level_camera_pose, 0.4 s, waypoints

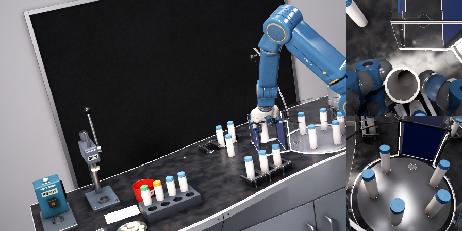R 636 621 1915, -87 45 -19, -24 -5 97, 115, tips 0 -72 116, 15 70 117, -15 70 117. L 241 644 1733, -6 82 56, 99 0 11, 22, tips 0 24 115, 15 -21 118, -16 -20 117. Camera 817, -6 29 95, 98 20 0
R659655729413545481476495597115t500500500i500500500m500500500 L560661683494582556599500511022t500500500i500500500m500500500

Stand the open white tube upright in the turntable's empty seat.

L560660682493582556599500513018t500499500i500502499m502501499
